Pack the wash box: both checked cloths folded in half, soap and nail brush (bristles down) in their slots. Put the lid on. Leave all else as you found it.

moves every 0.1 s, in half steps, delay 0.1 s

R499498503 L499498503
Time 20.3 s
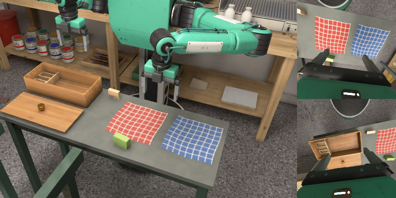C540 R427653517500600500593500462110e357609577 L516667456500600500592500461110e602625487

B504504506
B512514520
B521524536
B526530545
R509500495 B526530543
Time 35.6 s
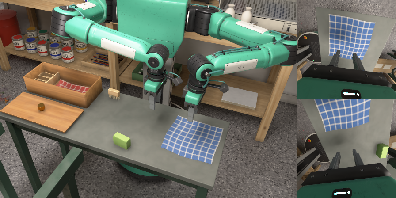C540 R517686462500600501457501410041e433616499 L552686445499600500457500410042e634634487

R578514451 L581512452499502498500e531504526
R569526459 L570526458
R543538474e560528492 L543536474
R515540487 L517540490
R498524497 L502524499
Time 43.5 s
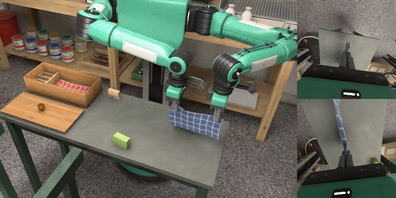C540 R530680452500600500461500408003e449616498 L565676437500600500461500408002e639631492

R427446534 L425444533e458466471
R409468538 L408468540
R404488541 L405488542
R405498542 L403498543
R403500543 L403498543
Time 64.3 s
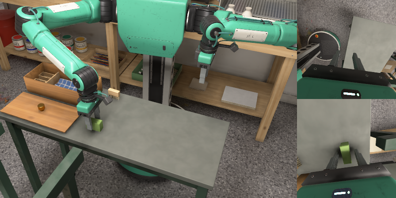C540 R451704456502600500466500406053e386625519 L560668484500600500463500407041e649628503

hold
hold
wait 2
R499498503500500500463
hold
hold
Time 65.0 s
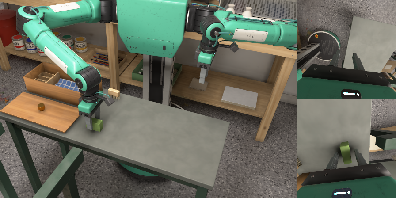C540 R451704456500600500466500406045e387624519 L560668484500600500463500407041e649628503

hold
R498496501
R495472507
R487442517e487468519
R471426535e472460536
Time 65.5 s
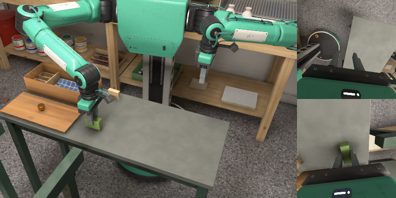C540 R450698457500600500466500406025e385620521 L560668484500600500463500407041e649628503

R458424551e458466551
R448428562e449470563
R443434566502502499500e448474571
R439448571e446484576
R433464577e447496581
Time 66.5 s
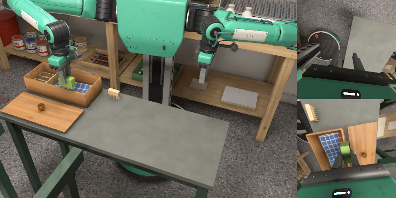C540 R419678494500600499465499406025e359616561 L560668484500600500463500407041e649628503

R430498583e471530604
R430498583
R428500584
R428500584501502502500
R430500583
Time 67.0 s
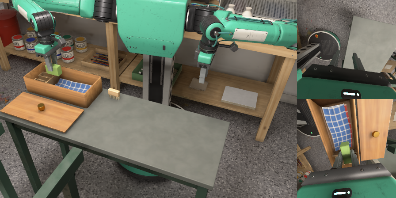C540 R399678516500600500464500407025e351627593 L560668484500600500463500407041e649628503

R434504579
R439512571500502500500
R457530550
R477550529
R492554511
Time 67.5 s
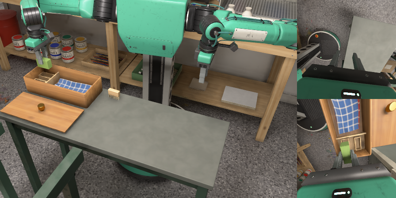C540 R384685534500600500463500407025e354644621 L559667484500600500463500407041e649628503

R499546503
R501526502
R501508502500500500500
R501498502
hold
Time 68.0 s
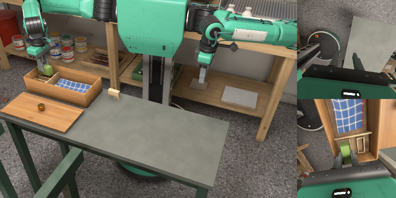C540 R383691534500600500463500407025e354645622 L559668484500600500463500407041e649628503

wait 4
R503498501
R504498500
hold
hold
hold
R501500502
R503504501500498500500
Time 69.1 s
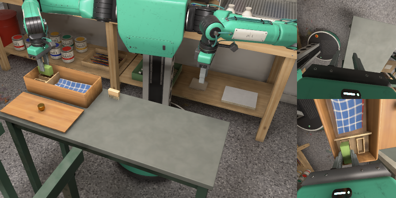C540 R384691534500600500463500407025e354644622 L560668484500600500463500407041e649628503

R503506501
R501508502
R501508502
R501508502
R501510502
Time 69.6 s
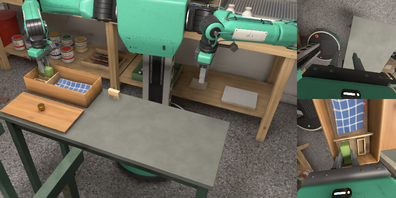C540 R384694534500600500463500407025e354644622 L559668484500600500463500407041e649628503

R503510501
R503508501
R501508502
R501508502
R501508502
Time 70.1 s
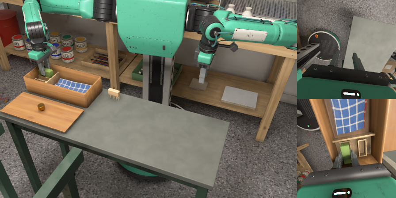C540 R384697534500600500463500407025e354644622 L559668484500600500463500407041e649628503

R503508501
R503508501
R501498502
hold
hold
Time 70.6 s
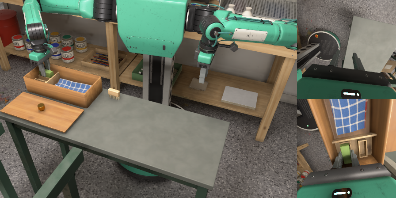C540 R384698534500600500463500407025e354644622 L560668484500600500463500407041e649628503

hold
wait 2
R503498501500500500510
R503498501500500500509
hold
R501478502
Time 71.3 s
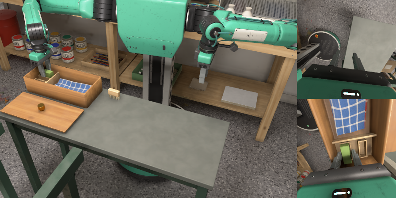C540 R384698534500600500463500407034e354644622 L560668484500600500463500407041e649628503

R501444502
R516428496
R543432487500500500510
R570452477500502500500
R589482470
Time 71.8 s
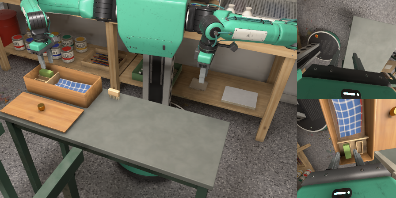C540 R390684532500600500463500407044e353642617 L559668484500600500463500407041e649628503

R597500468500502500500
R601502468500504500500e496450395
R601502468e503444388
R601502468499502498500
R601504468499502498500
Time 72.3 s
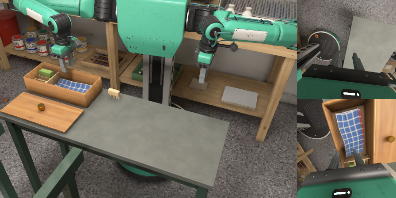C540 R417683522500600500461500408044e351629591 L560668484500600500463500407041e649628503

R600504466499504498500
R602504465e545460371
R600504466499502498500e553460378
R600504469499502498500
R601504468499504498500
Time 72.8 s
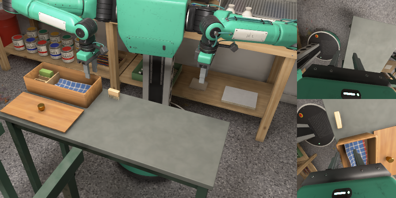C540 R448685512500600501458500409044e364616550 L560668484500600500463500407041e649628503

R597512468
R589524470e573492406
R565536477499502498500e555506430
R531544490e528520461
R508534498e511520482
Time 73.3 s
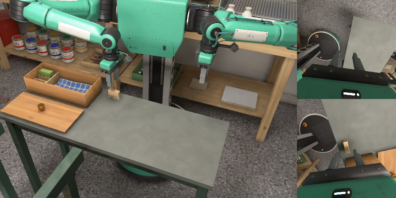C540 R468693505500600501456501410044e380615528 L560668484500600500463500407041e649628503

R501514502
hold
R498498501498500501500
R498498501
hold
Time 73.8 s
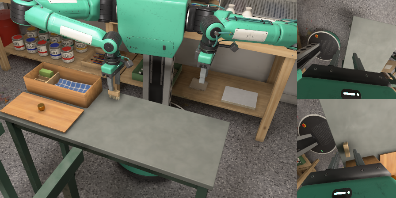C540 R468695505500600500456500410044e381616527 L560668484500600500463500407041e649628503

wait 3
R497500502
hold
hold
R499502503
R496514505500498500500
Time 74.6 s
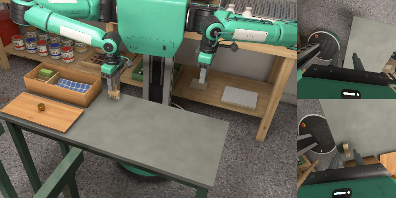C540 R467695505500600500456500410044e380616527 L560668484500600500463500407041e649628503

R494528506
R495532503500498500500
R497532502
R499524503
R501516502
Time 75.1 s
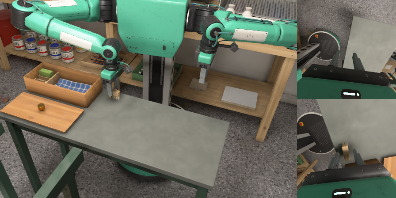C540 R467703506500600500458500409044e380621526 L560668484500600500463500407041e649628503

hold
R499500503
hold
hold
hold
R498500501500500500464
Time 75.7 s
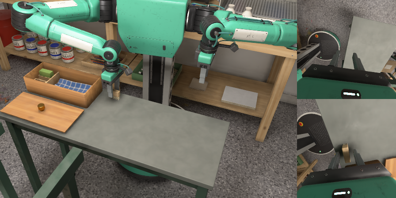C540 R467704506500600500458500409044e380622525 L560668484500600500463500407041e649628503

hold
hold
hold
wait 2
R497480504
R496446505
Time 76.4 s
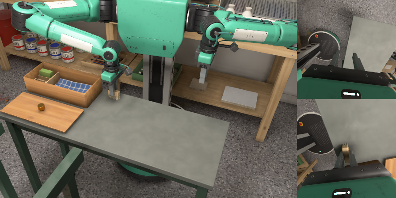C540 R467704506500600500458500409017e380622525 L560668484500600500463500407041e649628503

R487416505e484454532
R473402506500498500500e475450546
R455410509e459466562
R428430515e445484582
R407456518500498500500e435506596
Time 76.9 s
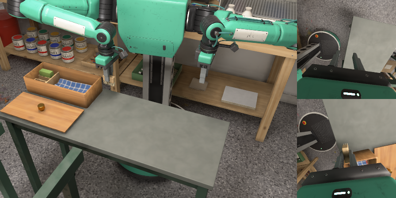C540 R459682507500600500459500409017e370611542 L560668484499600500463500407041e649628503

R396482520e436522603
R392496520501498502500e442532604
R392500520501498502500e449538605
R390500521501498502500e457540607
R390500521501498502500e467540604
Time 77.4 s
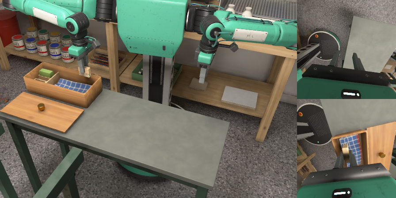C540 R433678511501600500460500408017e357618566 L560668484500600500463500407041e649628503

R392500520501498502500e474540600
R392500520501498502500
R392500520501498502500
R391500518
R393504519498498501500
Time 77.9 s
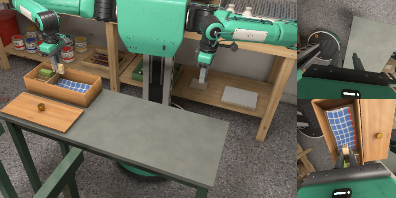C540 R403678517501600500462500407017e351630594 L560668484500600500463500407041e649628503

R400508518
R423524514501498502500
R457544508
R481554504
R494550501
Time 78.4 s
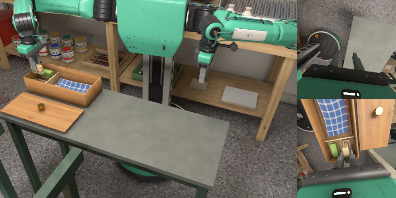C540 R380683521501600500464500407017e351638609 L559668484500600500463500407041e649628503

R498534501
R501514502
hold
hold
hold
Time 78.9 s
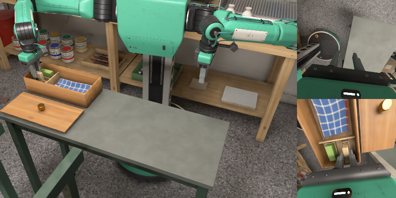C540 R379691521500600500464500407017e351639610 L559668484500600500463500407041e649628503

hold
hold
hold
R503498501
hold
R503498501
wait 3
R500500504
R498504505
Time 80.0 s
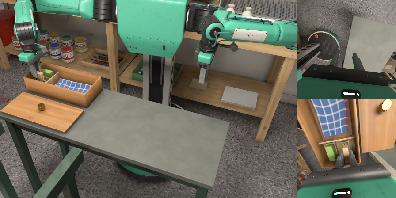C540 R379691520500600500464500407017e351639609 L560668484500600500463500407041e649628503

R500506504
R501508502
R501508502
R501508502
R501508502
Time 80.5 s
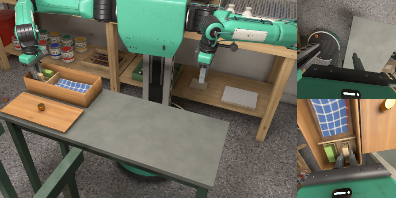C540 R379694521500600500464500407017e351639610 L560668484500600500463500407041e649628503

R501508502
R501510502
R503510501
R502508499
R500508500
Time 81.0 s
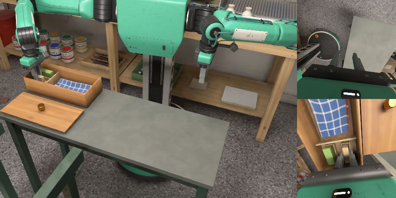C540 R379697521500600500464500407017e351639610 L559668484500600500463500407041e649628503

R501508502
R502508503
hold
R501498502
hold
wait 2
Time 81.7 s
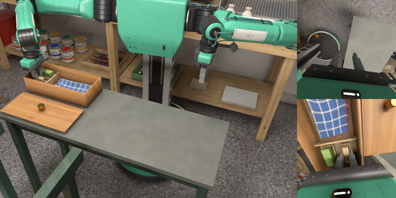C540 R379699521500600500464500407017e351640610 L560668484500600500463500407041e649628503

hold
hold
R501498502500500500510
R501498502500500500509
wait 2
R501496502
R501474502
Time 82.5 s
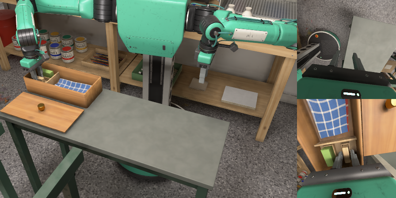C540 R379699521500600500464500407026e351640610 L560668484500600500463500407041e649628503

R503446501
R508430489
R513428470500500500526
R520452445
R527484423
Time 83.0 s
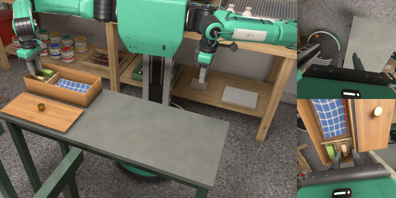C540 R381683514500600500464500407052e350636601 L560668484500600500463500407041e649628503

R531502413500502500500
R531506413498502501500e508468404
R531504413e514468403
R531504413e518478402
R529520422
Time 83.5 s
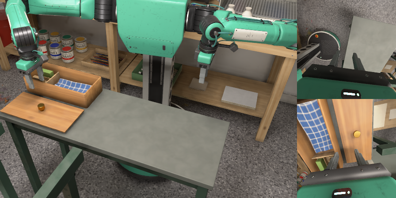C540 R389685492500600500463500407052e352629580 L560668484500600500463500407041e649628503

R524536433
R515542457
R508540482
R501526497
hold
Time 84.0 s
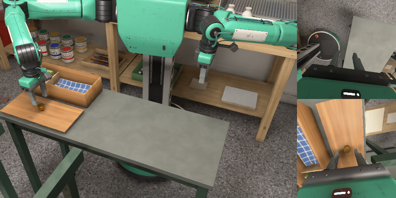C540 R393695479500600500463500407052e356630563 L560668484500600500463500407041e649628503

hold
hold
R501498502
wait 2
R500516500
R498532501
R498536501
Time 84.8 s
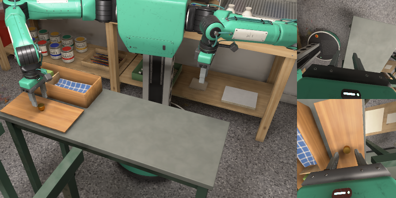C540 R393696479500600500463500407052e356631563 L560668484500600500463500407041e649628503

R500532500
R501526502
R501518502
hold
hold
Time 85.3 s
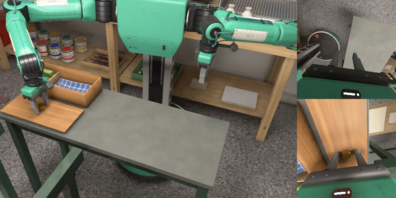C540 R393705478500600500463500407052e356634562 L560668484500600500463500407041e649628503

R501498502
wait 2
R499498503500500500464
hold
R501498502
hold
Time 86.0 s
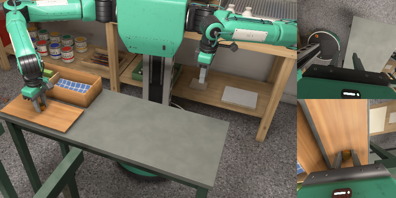C540 R393705479500600500463500407028e356634563 L560668484500600500463500407041e649628503

hold
hold
R501484502
R501460502
R501434502e503474498
R501418502
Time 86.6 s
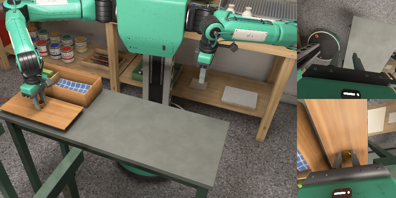C540 R393698479500600500463500407027e356631563 L559668484500600500463500407041e649628503

R503410505
R505410513
R514434533
R526468559
R532490576e490500543
